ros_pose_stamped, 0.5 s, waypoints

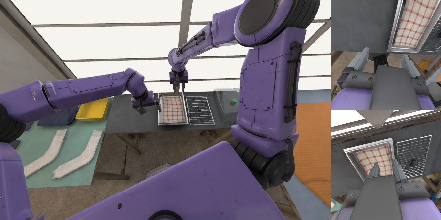R 513 -293 112, -4 -11 -99, -37 -92 11, 40. L 429 -82 125, -8 -19 -98, -36 -91 21, 94. Camera 114 -28 612, 49 -22 -84, -40 -92 0
right_pose: {position: {x: 0.5129, y: -0.2928, z: 0.1122}, orientation: {x: 0.980, y: -0.190, z: -0.008, w: 0.056}}
right_gripper: {position: 0.0397}
left_pose: {position: {x: 0.4294, y: -0.0817, z: 0.1246}, orientation: {x: 0.976, y: -0.188, z: -0.020, w: 0.103}}
left_gripper: {position: 0.0937}

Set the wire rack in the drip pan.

right_pose: {position: {x: 0.4225, y: -0.3693, z: 0.0957}, orientation: {x: 0.982, y: -0.191, z: 0.000, w: 0.014}}
left_pose: {position: {x: 0.4448, y: -0.0306, z: 0.1410}, orientation: {x: 0.976, y: -0.193, z: -0.021, w: 0.103}}
